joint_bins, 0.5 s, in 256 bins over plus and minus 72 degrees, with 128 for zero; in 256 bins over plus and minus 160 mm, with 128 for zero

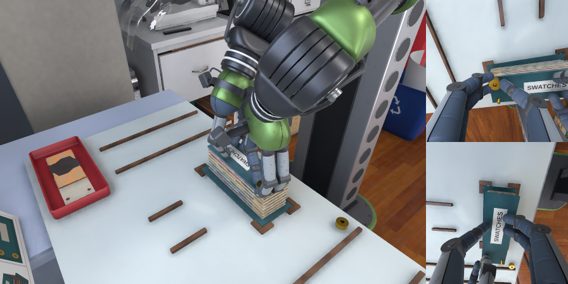R joints -46 15 59 -33 -44 -126, 461 117 98, 0 0 -100, -98 -18 0, 20, tips 0 -19 146, 12 18 147, -12 17 146. L joints 8 9 66 34 -91 63, 482 217 94, 2 4 -100, -26 -96 -4, 8, tips 0 12 145, 12 -14 147, -12 -12 147. Torso joints 815. Base. Camera 749 465 446, -46 -66 -60, -81 59 -3

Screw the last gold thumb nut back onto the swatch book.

128 128 128 128 128 128 40 128 128 128 128 128 128 128 128 128 128 128 128 128 128 128 0 128 120 124 128 135 126 128 134 126 128 128 128 128
